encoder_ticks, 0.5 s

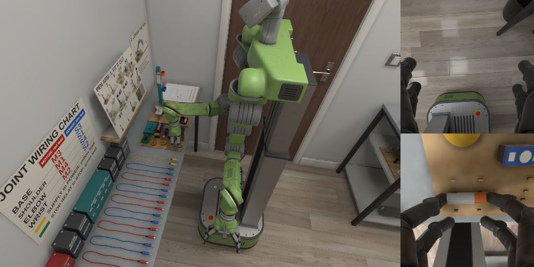R joints -22 -19 56 62 134 134 -116, 400 -53 16, -14 0 -99, 0 -100 0, 47, tips 18 -31 147, 18 32 147, -18 26 146, -18 -26 146. L joints 90 -30 14 122 150 102 -127, 88 491 21, 3 34 -94, 100 -9 0, 126, tips 18 74 147, 18 -74 147, -18 -74 147, -18 74 147. Torso joints 715. Base. Camera 157 902 1082, 8 -70 -71, -99 -16 4
1797,1830,2684,2749,3570,3568,723,47,18,-31,147,18,32,147,-18,26,146,-18,-26,146,3070,1703,2206,3431,3750,3214,605,126,18,74,147,18,-74,147,-18,-74,147,-18,74,147,715,0,0,2048

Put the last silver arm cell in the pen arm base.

1807,1812,2701,2766,3552,3591,751,32,18,-27,146,18,27,146,-18,26,146,-18,-26,146,3071,1703,2206,3431,3750,3214,605,126,18,74,147,18,-74,147,-18,-74,147,-18,74,147,715,0,0,2048
